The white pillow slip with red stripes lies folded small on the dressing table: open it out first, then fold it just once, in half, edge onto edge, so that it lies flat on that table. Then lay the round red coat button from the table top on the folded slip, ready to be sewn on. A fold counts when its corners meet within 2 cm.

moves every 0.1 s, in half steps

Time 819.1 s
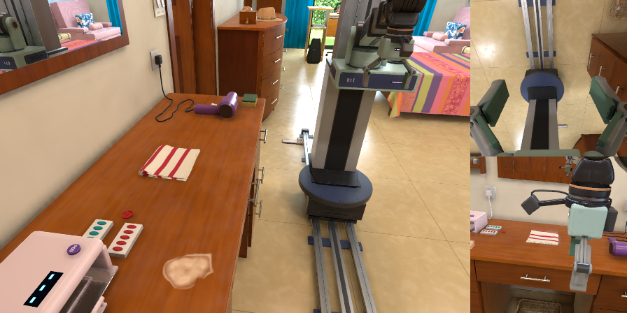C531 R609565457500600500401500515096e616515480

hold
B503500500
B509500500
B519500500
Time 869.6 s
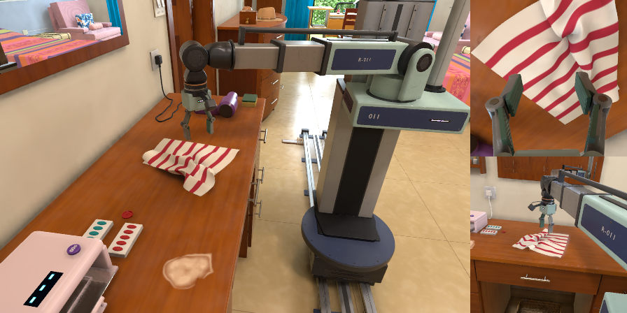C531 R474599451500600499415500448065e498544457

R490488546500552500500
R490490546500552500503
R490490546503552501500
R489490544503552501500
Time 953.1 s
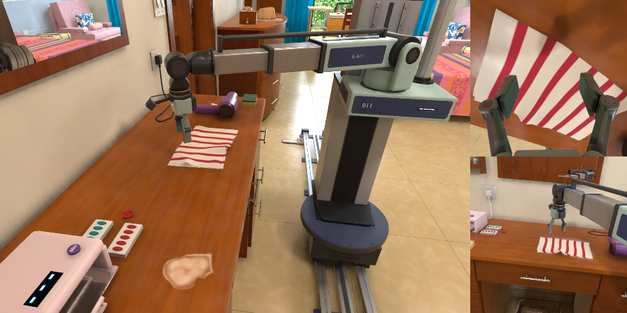C531 R459609466500600500455500589072e483553474

R509490464498450501500
R509490464500450500500
R509490464500448500500
R509490464500448500500
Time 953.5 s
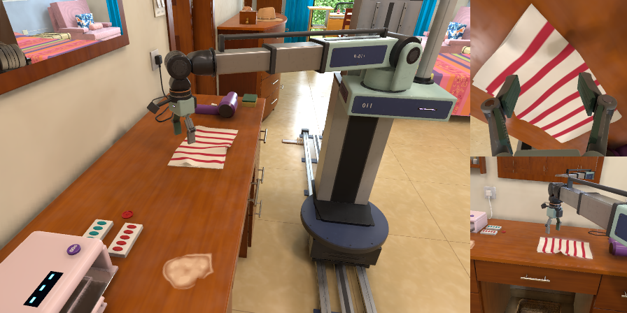C531 R460608460500600500432500573071e484551469

R509490464500448500500
R509490464500450500497
R509490464500450500500
R509488464500450500496
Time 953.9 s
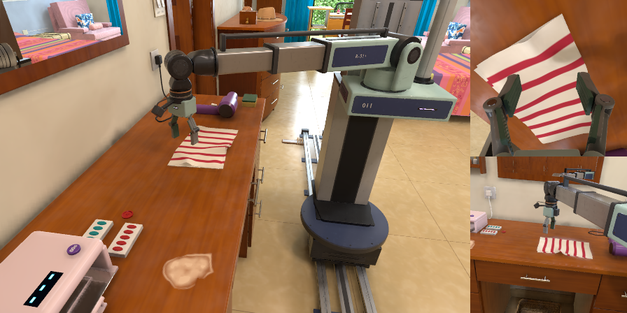C531 R462607455500600500416500554068e485550464

R509488464500450500500
R509488464500450500500
R510490466500454500500
R508492471499458498500
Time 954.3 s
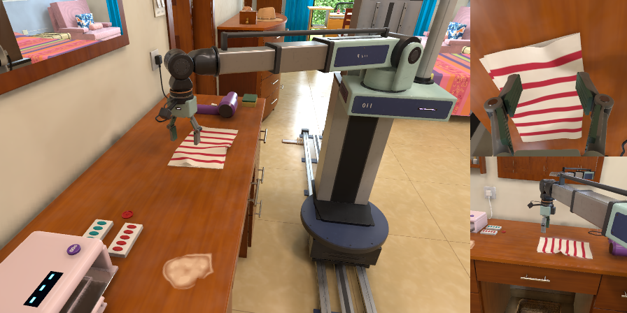C531 R463604449500600500404500527067e486548459

R505494478499468498500
R503496486500478500500
R502498492500488500500
hold
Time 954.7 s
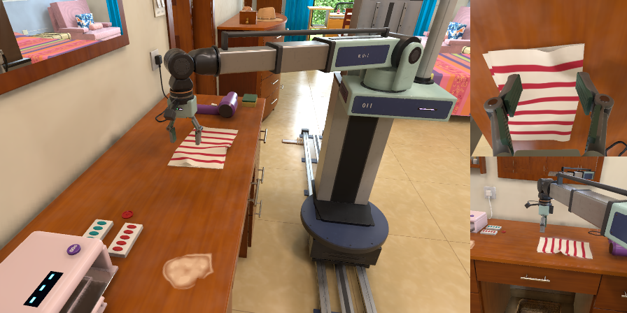C531 R464604447500600500401500515067e487548457

hold
hold
R497516499
R493534500499500498500
R488560500
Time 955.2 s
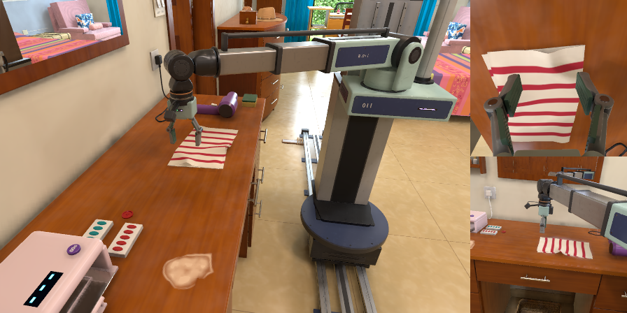C531 R464606447500600500401500514067e486549457

R487580501500500496500
R488584500
R493578500
R497558499500500500500
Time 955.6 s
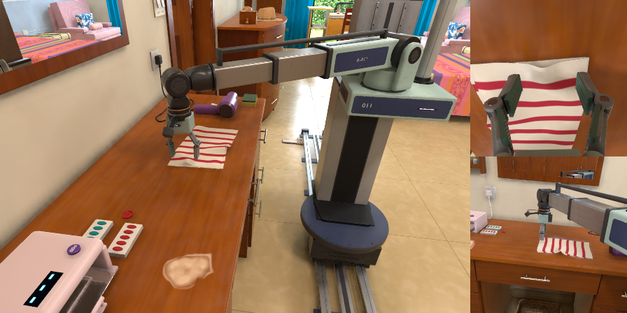C531 R462618447502600500401502514067e483560457

R500540500
R501522502
R501512502
hold
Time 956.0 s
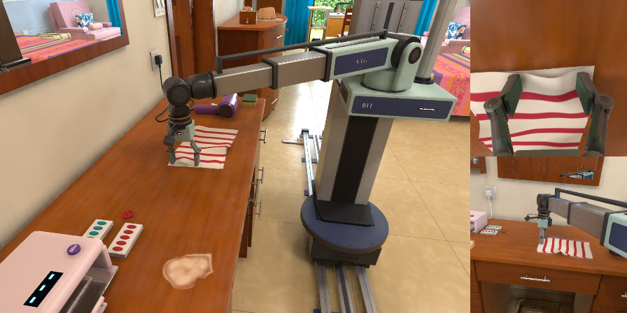C531 R462623447502600500401502514067e484564457

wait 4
R500504500
hold
R500504500500500500504
R504506500
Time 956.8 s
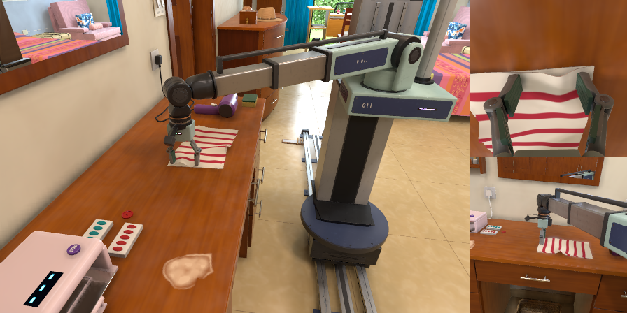C531 R462623447501600500401501514070e484564457

R506508499500500500509
R508506498
R508504498500500500505
R509506499
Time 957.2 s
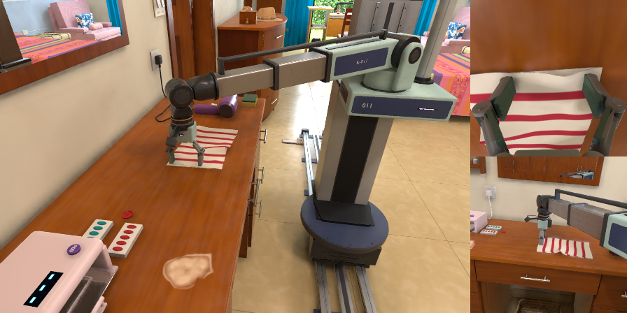C531 R463624447501600500401501514082e485565457

R507504500
hold
hold
R502502499
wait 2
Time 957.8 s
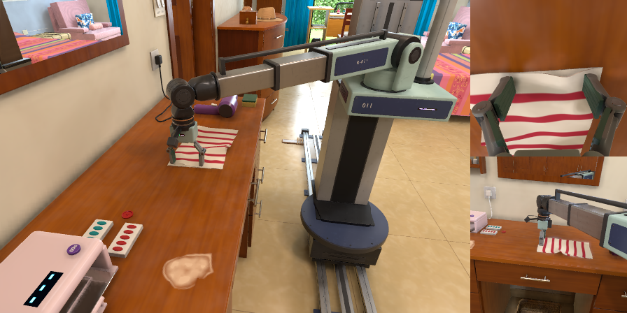C531 R464624447501600500401501514082e486565457

R502486499
R502466499501500497497
R501434497
R500410493500500500480
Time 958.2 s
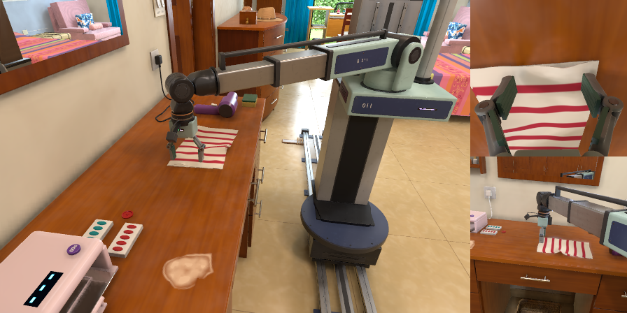C531 R464618446502600500401502514076e486562456

R502408480
R503416470499500503488
R503440470
R502460476
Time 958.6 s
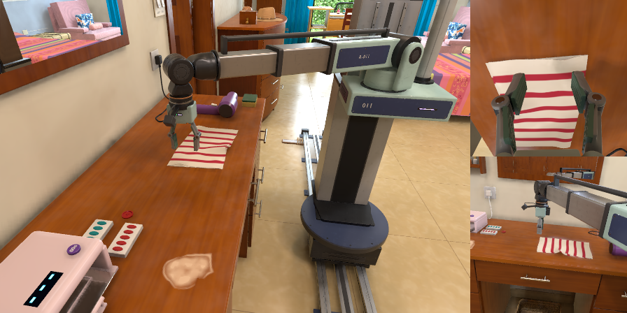C531 R464606442500600500401500514056e487550453

R502478487
hold
hold
hold
hold
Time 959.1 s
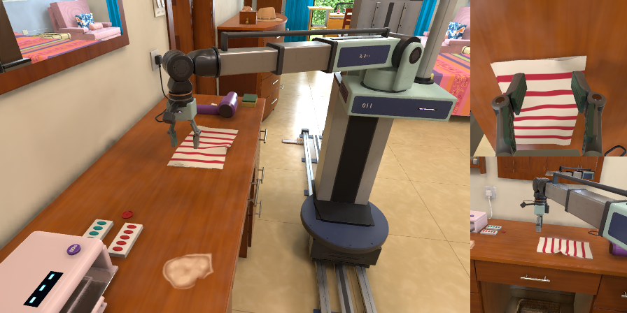C531 R464604441500600500401500514056e487547452

R491504482
R479506461
R462510430
R450512406500500500497
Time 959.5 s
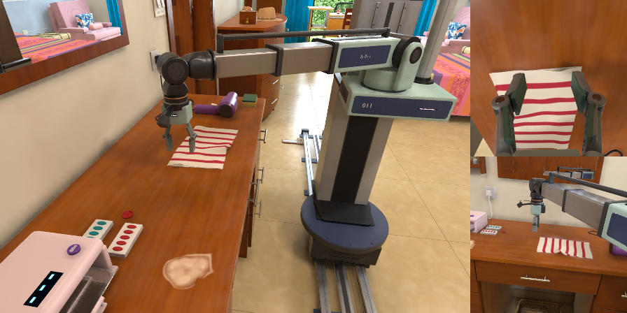C531 R461604435500600500401500514056e484548448

R441514388
R437516381500500500496
R436516380
R436518380
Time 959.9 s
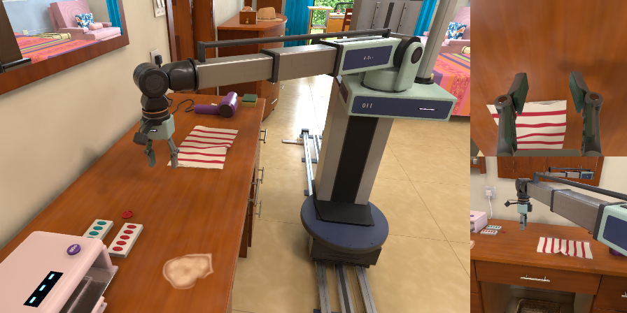C531 R451607416501600500401501514052e474550431

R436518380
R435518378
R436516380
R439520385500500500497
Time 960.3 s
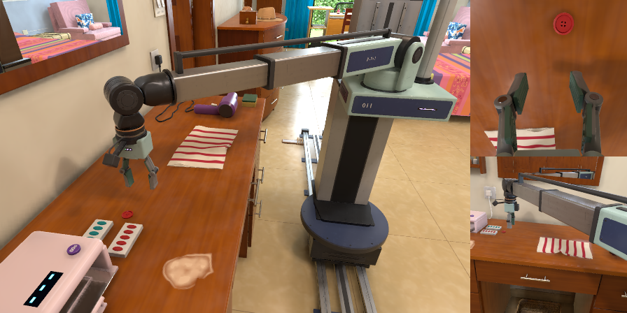C531 R443609399501600500401501514052e463552413

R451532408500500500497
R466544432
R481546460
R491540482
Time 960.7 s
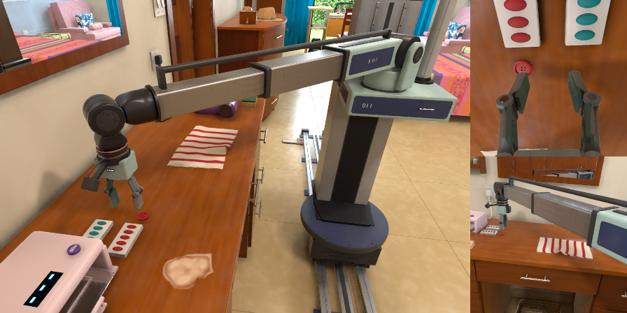C531 R436616386501600500401501514049e456558400

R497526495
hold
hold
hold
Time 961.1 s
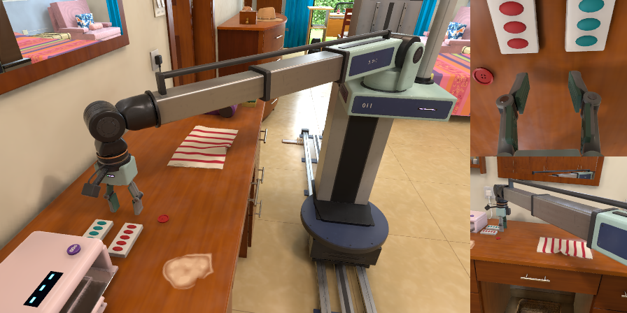C531 R436618386501600500401501514049e456561400

hold
R517498497
R535494493
R567492487
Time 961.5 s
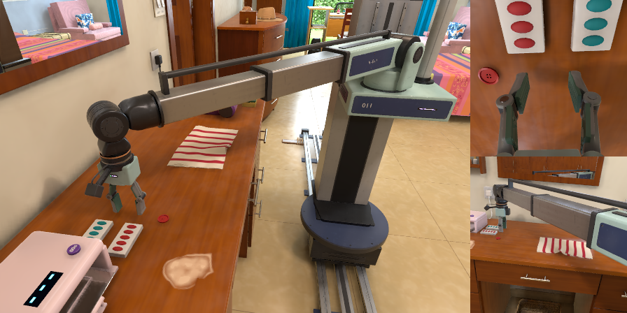C531 R438618386501600500401501514049e458560400

R588492484
R597498483
R591504484
R568508489
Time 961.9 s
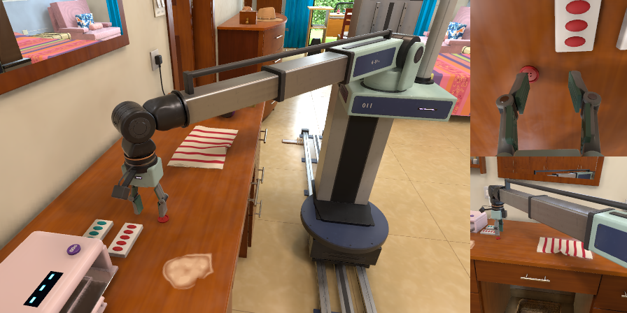C531 R453618383500600500401500514049e471560398

R549508492500500500500
R527504495
hold
hold
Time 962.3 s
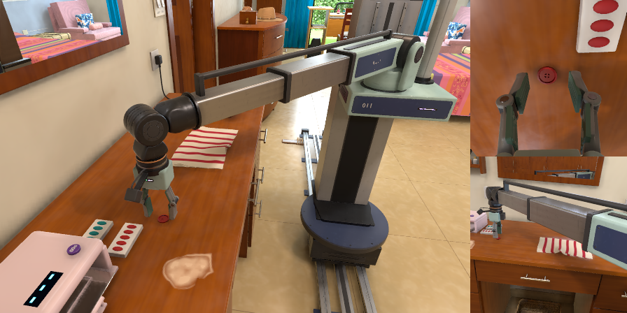C531 R458618382500600500401500514049e477561398

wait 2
R502508499
R504518500
R504524500
R504522500500500500465
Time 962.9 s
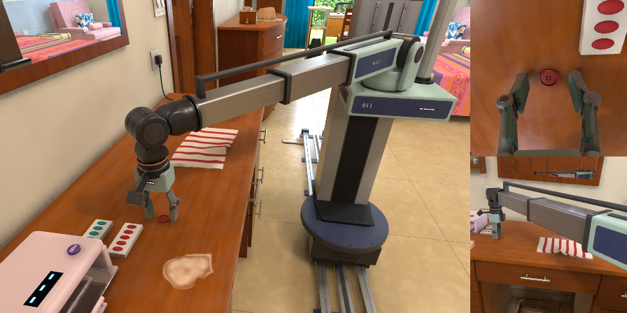C531 R458620382500600500401500514049e478562397

hold
R502508499500498500500
hold
R500502500500500500500
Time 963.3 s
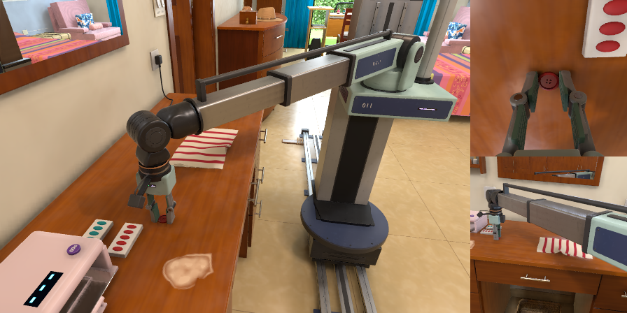C531 R459622382500600500401500514026e478564397

R500502500500500500500
hold
R500502500500498500500
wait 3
R500482500
R501458502
R502422511
